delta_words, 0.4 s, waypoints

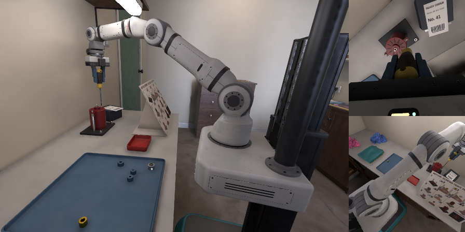R -403 115 901, -1 100 0, 55 0 84, 33. Base. Camera 1164, 2 31 95, 100 -6 0

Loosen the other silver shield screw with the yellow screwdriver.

R right 1 up 1 away 1 cw 41 close 9 B500500500
